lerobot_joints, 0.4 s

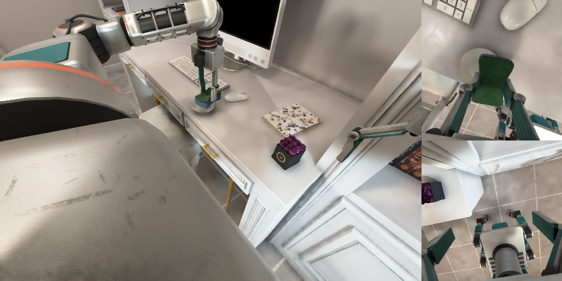R joints 122 11 -88 97 -109 115 -131, 495 3 206, 0 0 -100, 0 -100 0, 144. L joints 95 80 -75 98 130 -118 71, 521 563 87, 0 0 -100, 22 -97 0, 44. Torso joints 179. Camera 166 64 489, 40 54 -74, 80 -59 0
{"right_j1.pos": 122.4, "right_j2.pos": 11.4, "right_j3.pos": -87.7, "right_j4.pos": 96.6, "right_j5.pos": -109.1, "right_j6.pos": 114.5, "right_j7.pos": -131.5, "right_grip.pos": 100, "left_j1.pos": 94.6, "left_j2.pos": 79.6, "left_j3.pos": -74.9, "left_j4.pos": 98.4, "left_j5.pos": 129.5, "left_j6.pos": -118.5, "left_j7.pos": 71.5, "left_grip.pos": 30, "t1.pos": 179.3}

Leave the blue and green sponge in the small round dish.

{"right_j1.pos": 122.4, "right_j2.pos": 11.4, "right_j3.pos": -87.8, "right_j4.pos": 96.6, "right_j5.pos": -109.1, "right_j6.pos": 114.5, "right_j7.pos": -131.5, "right_grip.pos": 100, "left_j1.pos": 92.2, "left_j2.pos": 81.7, "left_j3.pos": -74.6, "left_j4.pos": 97.2, "left_j5.pos": 126.9, "left_j6.pos": -115.4, "left_j7.pos": 64.1, "left_grip.pos": 29, "t1.pos": 179.3}
